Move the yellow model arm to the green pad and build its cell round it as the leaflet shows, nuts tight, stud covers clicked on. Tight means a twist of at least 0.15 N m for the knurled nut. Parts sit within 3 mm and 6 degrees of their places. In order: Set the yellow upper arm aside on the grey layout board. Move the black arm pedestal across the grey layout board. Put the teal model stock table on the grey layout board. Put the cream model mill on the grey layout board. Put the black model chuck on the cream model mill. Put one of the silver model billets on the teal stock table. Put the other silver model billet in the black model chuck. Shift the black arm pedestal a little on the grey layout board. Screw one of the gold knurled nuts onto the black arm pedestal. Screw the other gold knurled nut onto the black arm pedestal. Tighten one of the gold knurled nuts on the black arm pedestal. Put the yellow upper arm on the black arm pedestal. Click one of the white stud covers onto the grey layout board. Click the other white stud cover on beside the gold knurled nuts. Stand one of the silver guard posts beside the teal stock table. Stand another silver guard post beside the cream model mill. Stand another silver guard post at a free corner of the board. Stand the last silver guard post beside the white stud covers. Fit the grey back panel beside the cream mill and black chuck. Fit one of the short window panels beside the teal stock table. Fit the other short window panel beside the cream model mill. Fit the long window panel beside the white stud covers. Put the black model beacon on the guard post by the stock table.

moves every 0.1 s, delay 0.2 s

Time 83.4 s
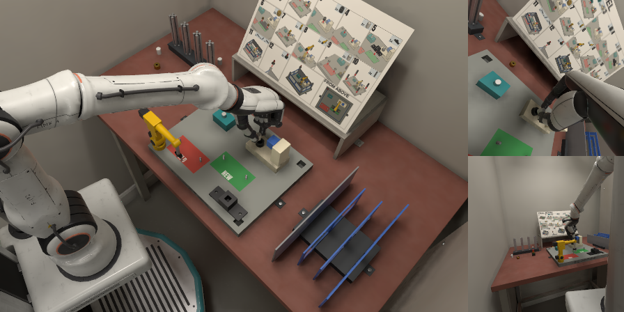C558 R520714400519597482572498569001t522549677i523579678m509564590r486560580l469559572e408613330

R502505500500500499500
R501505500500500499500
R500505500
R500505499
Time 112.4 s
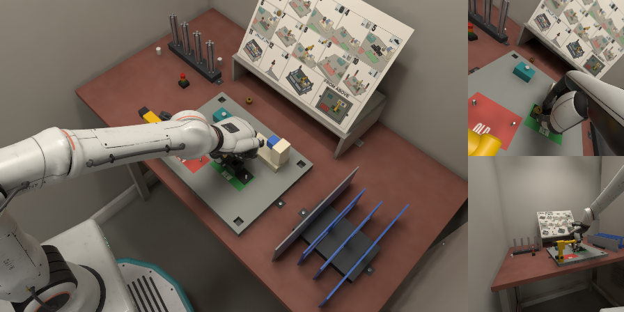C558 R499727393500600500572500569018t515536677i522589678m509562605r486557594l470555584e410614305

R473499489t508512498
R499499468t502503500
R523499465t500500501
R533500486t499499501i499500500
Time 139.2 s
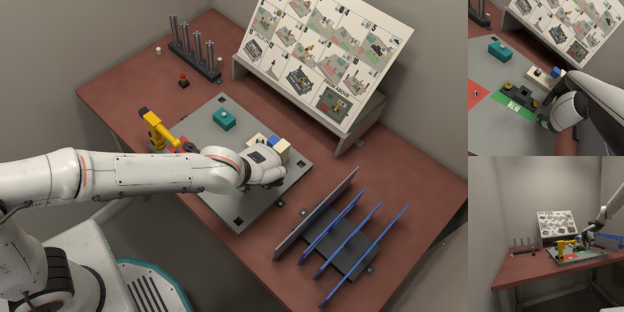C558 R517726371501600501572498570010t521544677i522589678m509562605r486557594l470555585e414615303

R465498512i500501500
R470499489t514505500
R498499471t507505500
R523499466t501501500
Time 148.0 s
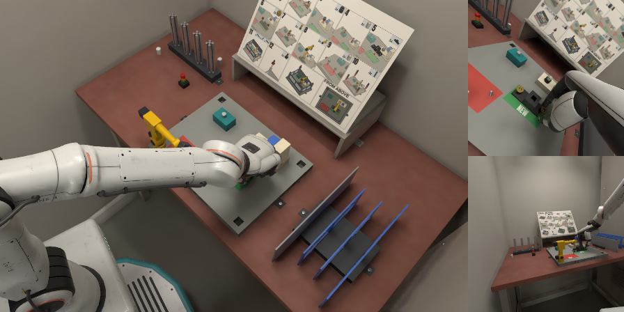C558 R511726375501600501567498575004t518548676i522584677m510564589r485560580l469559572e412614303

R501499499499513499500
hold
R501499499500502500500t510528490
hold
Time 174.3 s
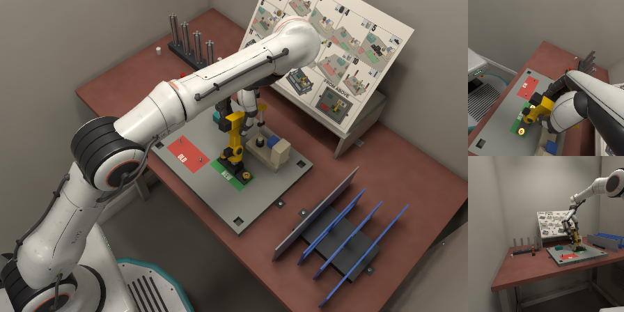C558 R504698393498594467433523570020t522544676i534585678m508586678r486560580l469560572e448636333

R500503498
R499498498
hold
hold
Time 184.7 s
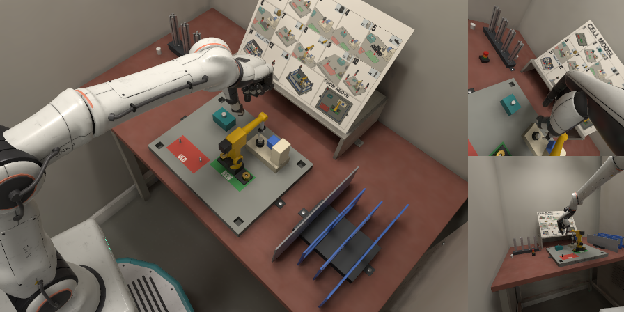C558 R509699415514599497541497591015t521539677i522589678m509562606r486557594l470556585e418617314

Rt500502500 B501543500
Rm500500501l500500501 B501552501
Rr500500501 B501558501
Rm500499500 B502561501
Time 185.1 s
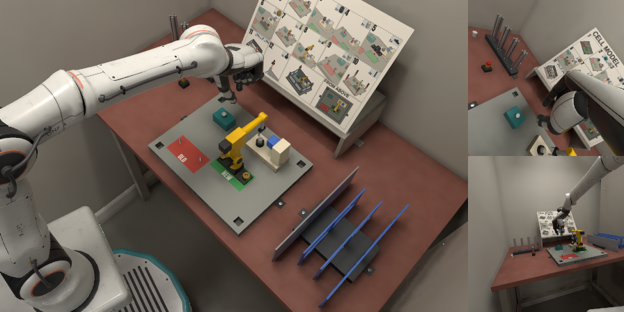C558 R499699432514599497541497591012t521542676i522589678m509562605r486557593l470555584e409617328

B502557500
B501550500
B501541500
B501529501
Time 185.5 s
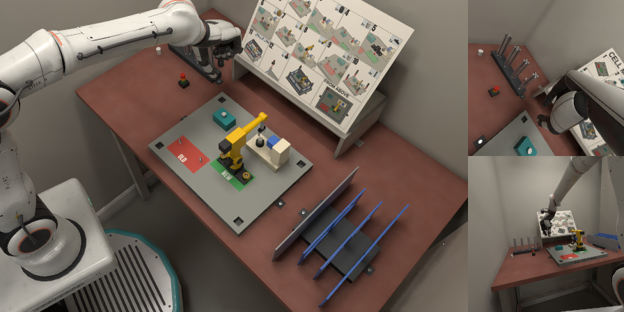C558 R488699452515599496541497591012t521542676i522589678m509562606r486557594l469556584e397617350

B500514501
hold
hold
hold
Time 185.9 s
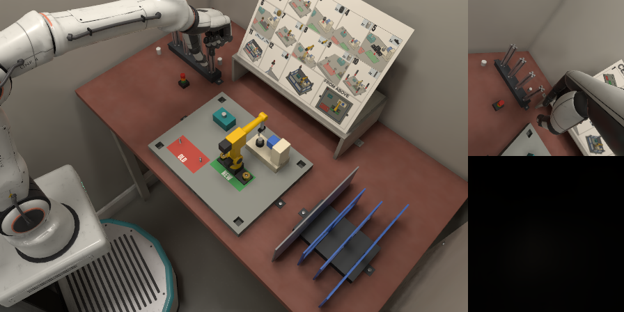C558 R484699458515599496541497591012t521542676i522589678m509562606r486557594l469556584e393617357

hold
R502495511499508499500
R505491522499516499500
R505490527499520498500
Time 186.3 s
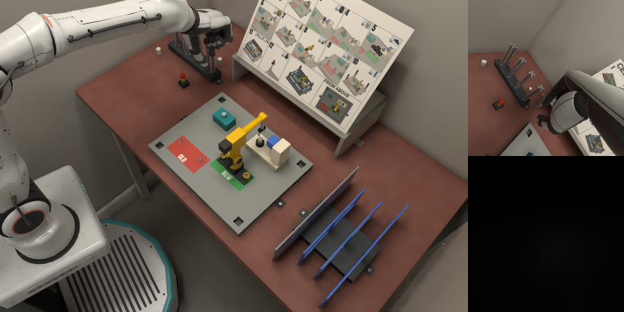C558 R484698461515599495548498588012t521542676i522589678m509562606r486557594l469556584e393617358

R505491525498522497500
R505490525498523497500
R506491528498527497500
R508491531497531497500
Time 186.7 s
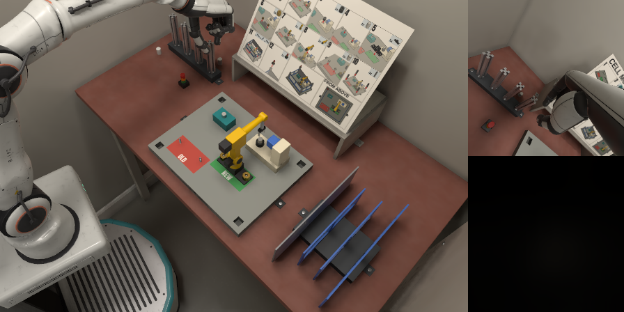C558 R486695471513598489571499571012t521542676i522589678m509562606r486557594l469556584e396621368

R507496529497528497500
R506502524497523497500
R505506520497521498500
R504510517497520499500
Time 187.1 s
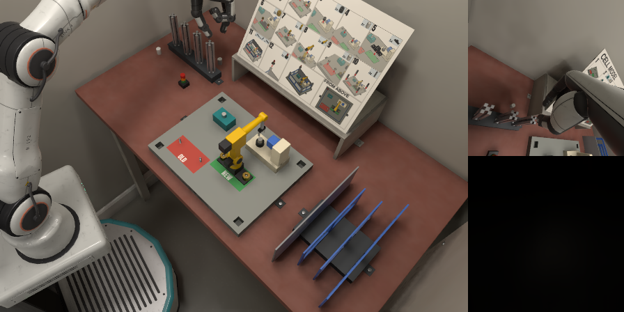C558 R489694483509598480594498533012t521542676i522589678m509562606r486557594l469556584e403632388

R503517512497518499500
R502523508497516499500
R502524506498515499500
R502530504498513500500
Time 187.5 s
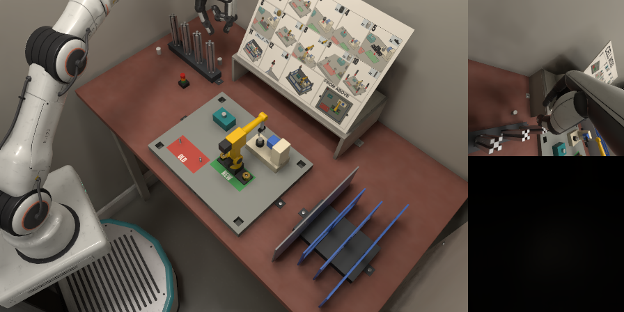C558 R490701489503597475600498507012t521542676i522589678m509562606r486557594l469556584e408650404

R501542501
R499549499499502500500
R499540497
R499525498
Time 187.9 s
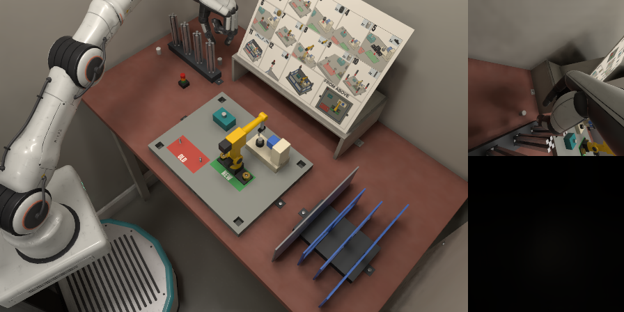C558 R491717490501596473600499498012t521542676i522589678m509562606r486557594l469556584e410659410

R500510499
R499501499
hold
hold
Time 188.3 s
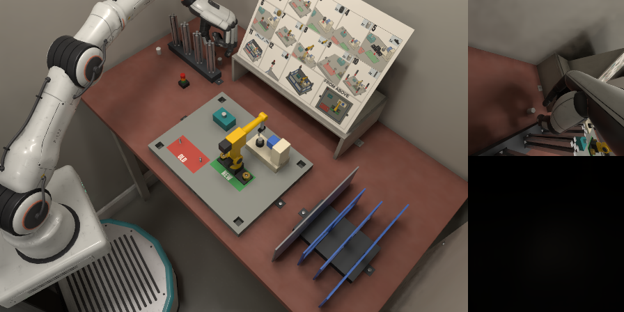C558 R491724490501596473600498498012t521542676i522589678m509562606r486557594l469556584e410659410

hold
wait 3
R499509503
R499518507501500501500
R498523506
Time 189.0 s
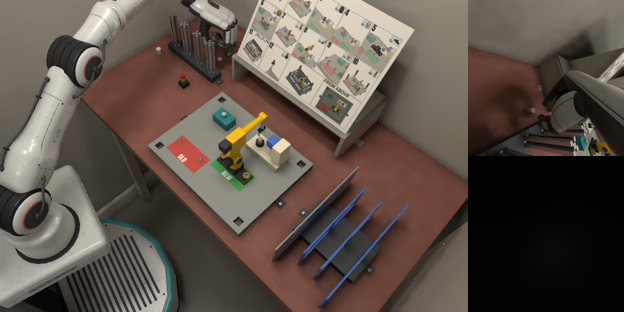C558 R491725490501596474600498498012t521542676i522589678m509562606r486557594l469556584e410660410

R499519502
R499511499
hold
hold
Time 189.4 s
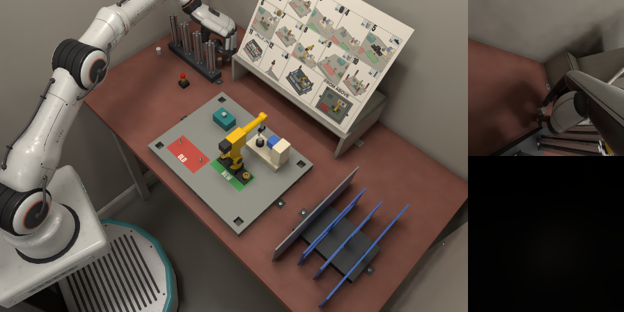C558 R490734492500597474600499498012t521542676i522589678m509562606r486557594l469556584e411663412

R500498499
Rt500502500i500498500
Rt500504500i500495500
Rt500504500
Rt500504500i500495500
Rt500504500i500495500
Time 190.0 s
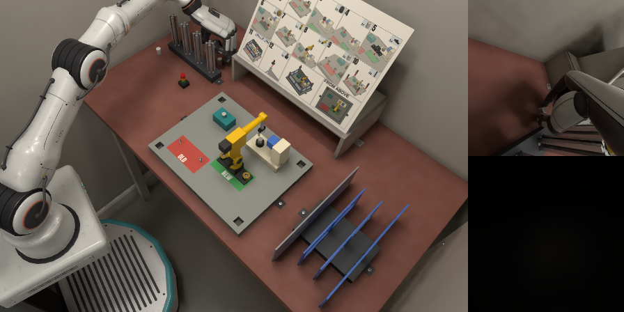C558 R490733492500597474600499498007t521546676i522586678m509562605r486557594l469556584e411663412

Ri501495500
Rt500504500i501495500
Rt500502499i500497499r500500499
Rt501506498i501493497m500500497r500500497l501500497
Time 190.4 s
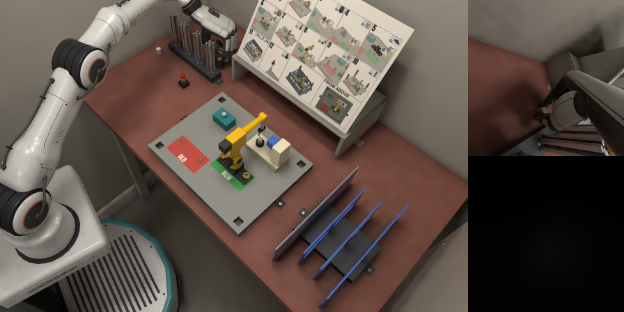C558 R490733492500597474600499498003t521548677i523582679m509562605r486557594l469556584e411663412

Rt501510497i502489496m500499495r500500496l501501496
Rt501511497r500500496
Rm500500495r500500496l501501496
Rm500500495r500500496
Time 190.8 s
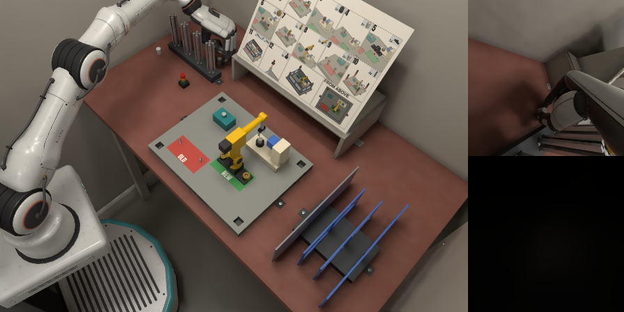C558 R490733492500597474600499498000t522549676i523580678m509561601r486557590l470556581e411663412

R500498499r500501496l501501497
R500496499500499500500m500500496r500501496l500501497
R500487499500498500500m500500496r500501496l500501497
R499475498500496500500
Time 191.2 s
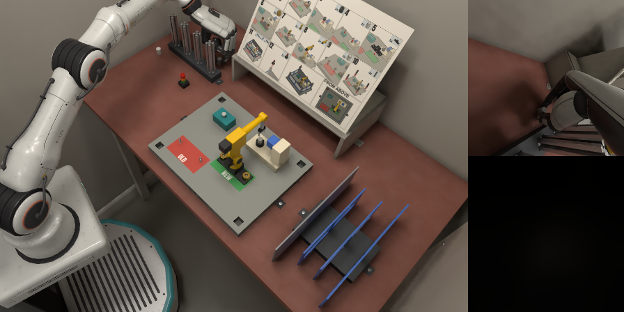C558 R490733492500597474600499498000t522549676i523581678m509561597r486558586l470557578e411663412

R499458498500490500500m500500496r499501496l500501497
R499445498501484501500
R498434497501479501500m500501497r499501497l500501498
R497436493500477500500m500502498r500502498
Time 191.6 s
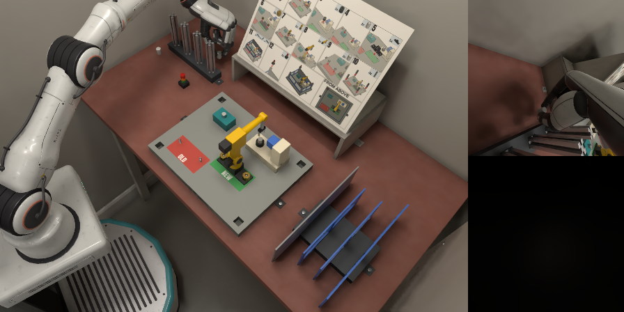C558 R490720492503596474600499509001t522549676i523581678m509562592r486559582l469559574e409653407

R495448484501478500500
R492461475501480500500
R490471470501482500500
R488482464501482501500
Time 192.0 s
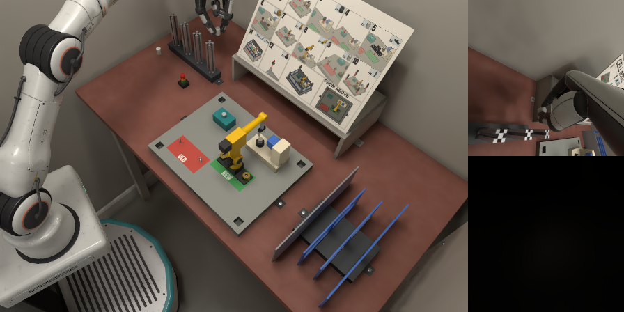C558 R489696488511596476591499541001t522549676i523581678m509564590r486560579l469559573e403635391

R487492457501480501500
R485499454501480501500
R484501452501479501500
R484504450500477501500
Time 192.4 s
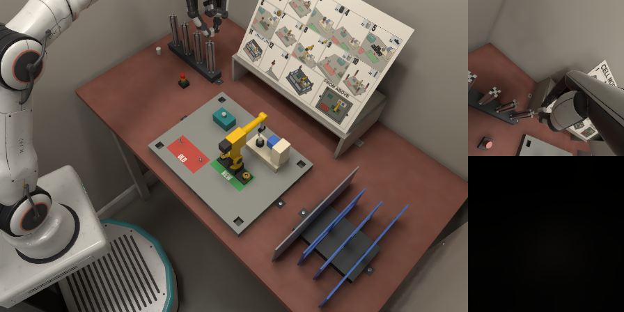C558 R483690470519596482572499569001t522549676i523581678m509564590r486560579l469559573e394620369

R485507449500477501500
R487508454500480502500
R488510458500482502500
R488510460500482502500
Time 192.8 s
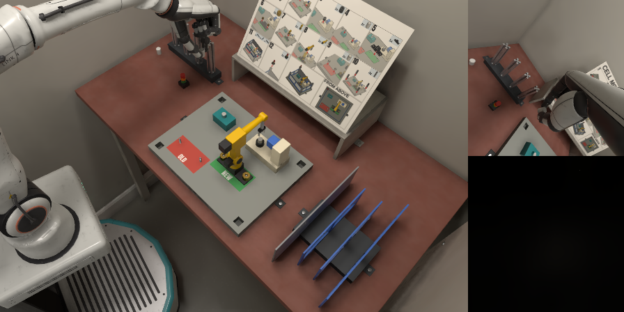C558 R478692452524596488548499588001t522549676i523581678m509564590r486560579l469559573e383614348

R488512459500482502500
R488514460500483502500
R488516460499482502500
R488518459499482502500
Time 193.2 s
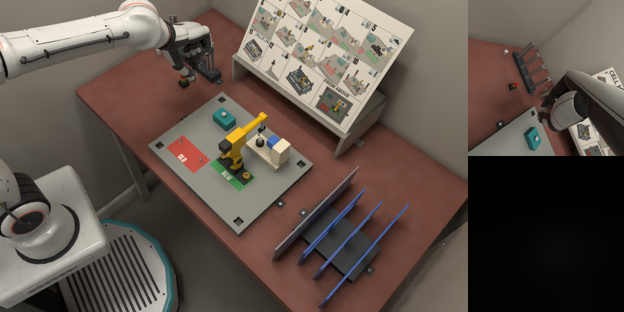C558 R472698434527596496520498598001t522549676i523581678m509564590r486560579l469559573e374613339

R487521455499482502500
R487523455499482502500
R486527455499482502500
R488529461499485502500
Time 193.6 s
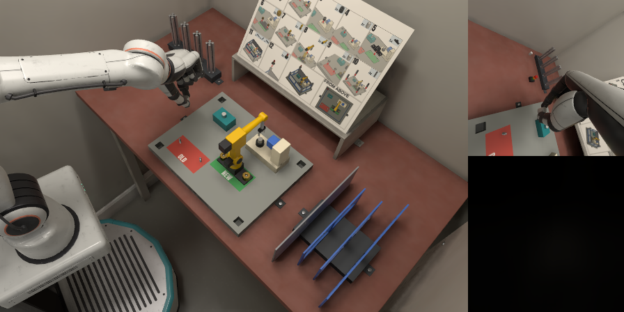C558 R467705418528596503496498600001t522549676i523580678m509564590r486560579l469559573e368614336

R492528475499490502500
R497522489498495503500
R499513496
hold
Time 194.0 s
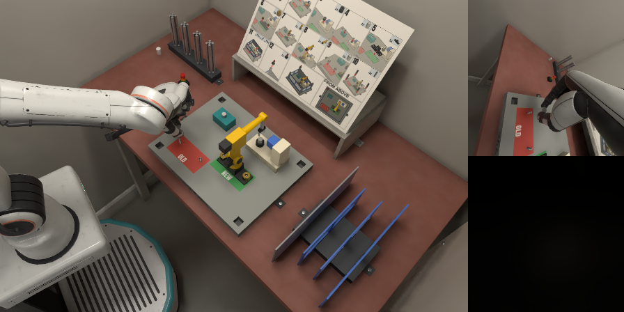C558 R463717405526596509477498597001t522549676i523580678m509564590r486560579l469559573e370614338

hold
R500499500
hold
Rt502510497m500500499r499501500
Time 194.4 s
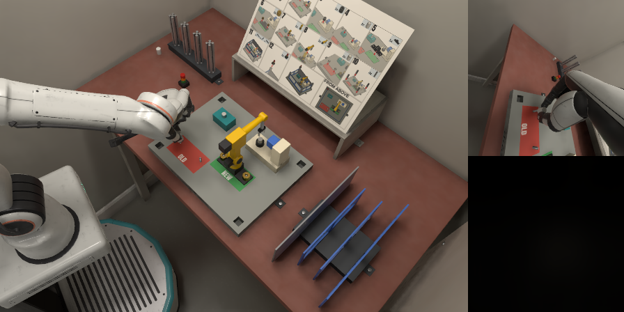C558 R463719404525597507476499597001t522549676i523580678m509564590r486560579l469559573e371614338

R500500500
R501500501
hold
hold
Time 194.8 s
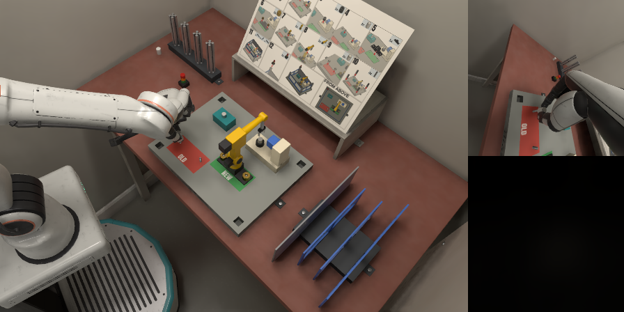C558 R463719404524597507476499597001t523550676i523581678m509564589r485561580l469559573e371614338

hold
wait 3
R499501500501500499500t501513496i502487495
R499503500
R499504500501500498500t501514496i502486495
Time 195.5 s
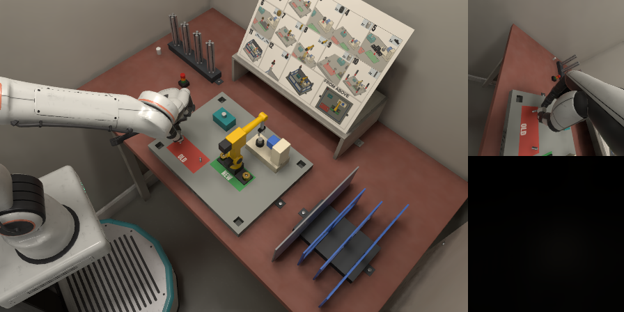C558 R463719404525597507476499597001t523550676i523581678m509564589r485561580l469559573e371614338

R499505501501500498500
R499505501502500498500
R499506500
R499506499
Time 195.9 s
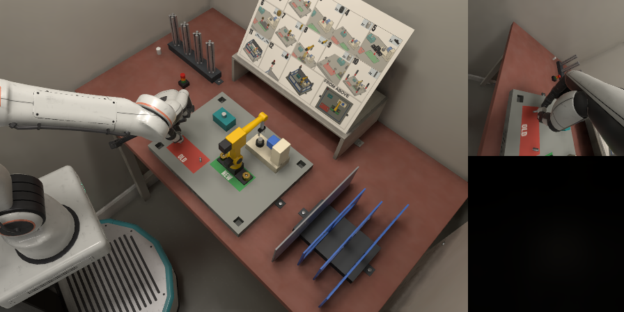C558 R463721405527596509476498597001t523550676i523581678m509564589r485561580l469559573e371614338

R500505499
R500505499
R500505499
R500505500
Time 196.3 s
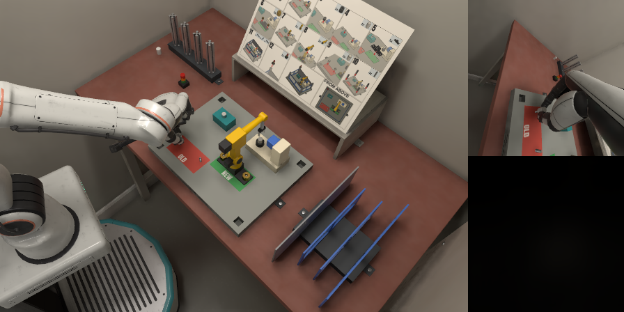C558 R463724405528596509476497597001t523550676i523581678m509564589r485561580l469559573e372613338

R500505500
R499505499
R499505499
R500505500
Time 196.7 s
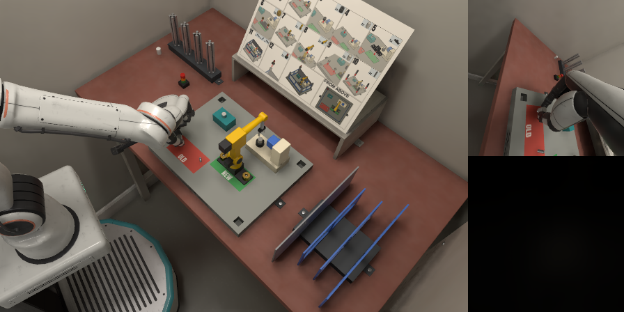C558 R463726405528596509476497597001t523550676i523581678m509564589r485561580l469559573e373613339

hold
hold
Rt501513496i502487496
Rt501506498i501494498
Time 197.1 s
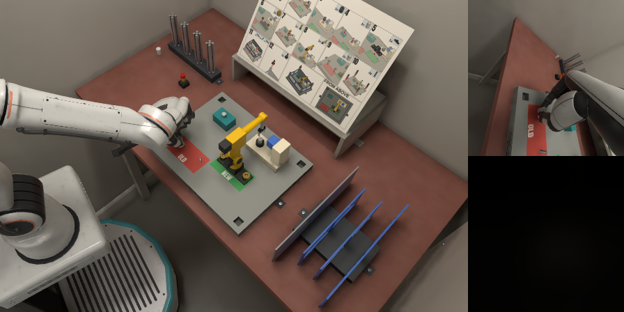C558 R463727405528596510476497597001t522550676i523580678m509564589r485561580l469559573e373613339

Rt500499500i500501500
R499500499
Rt500499500i500502500
R500500500t500498500i499502500
Rt500497500i499503500
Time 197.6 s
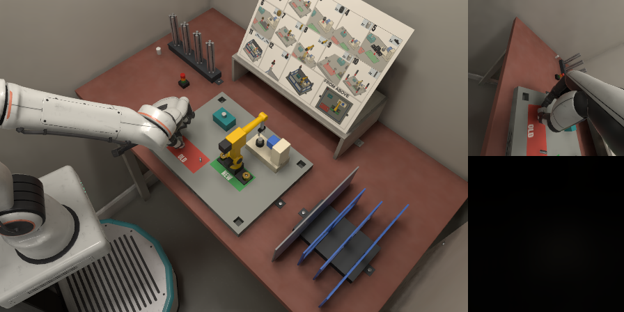C558 R463727405528596510476497597003t522548676i523582678m509564589r485561580l469559573e373613339

R500498500t500493500i499507500m500500503r500498505l500500503
R500494499m500498510l501497507
R500484500t499498500i499505500m500499508r501496506l501498505
R499474504500499500500m500497507r500498507l501497507
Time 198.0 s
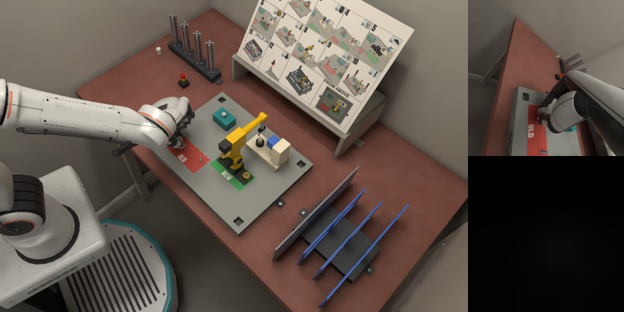C558 R463727405528596509476497597011t522543676i522587678m509563590r485559582l469559574e373613339

R494473521500495500500m499498506r500499506l501499506
R490478541499492500500r500500506l501498504
R487489554499489501500l501500502
R485496558500488501500m500501502r500500503l500500501
